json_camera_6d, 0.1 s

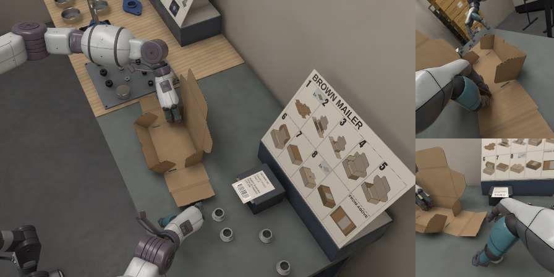R -82 231 1245, -22 2 98, 91 -35 21, 69, tips 22 -3 153, 21 118 155, 8 55 93. L -136 -80 1513, 12 61 78, -37 -71 61, 0, tips 21 -48 152, 32 -63 154, 6 -68 154. Base. Camera 1201, 0 -59 -81
{"right": {"position": [-0.082, 0.231, 1.245], "rotation": [-0.349, -0.935, -0.060, 0.911, -0.353, 0.211], "gripper": 0.069, "thumb": [0.022, -0.003, 0.153], "index": [0.021, 0.118, 0.155], "middle": [0.008, 0.055, 0.093]}, "left": {"position": [-0.136, -0.080, 1.513], "rotation": [-0.923, 0.357, -0.141, -0.365, -0.706, 0.607], "gripper": 0.000, "thumb": [0.021, -0.048, 0.152], "index": [0.032, -0.063, 0.154], "middle": [0.006, -0.068, 0.154]}, "base": [0.000, 0.000, 0.000]}

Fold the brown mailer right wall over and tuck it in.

{"right": {"position": [-0.088, 0.244, 1.280], "rotation": [-0.321, -0.942, -0.092, 0.916, -0.334, 0.224], "gripper": 0.068, "thumb": [0.021, -0.003, 0.153], "index": [0.021, 0.118, 0.154], "middle": [0.008, 0.055, 0.093]}, "left": {"position": [-0.134, -0.066, 1.531], "rotation": [-0.924, 0.351, -0.150, -0.365, -0.699, 0.615], "gripper": 0.000, "thumb": [0.025, -0.077, 0.140], "index": [0.028, -0.043, 0.144], "middle": [0.006, -0.057, 0.149]}, "base": [0.000, 0.000, 0.000]}
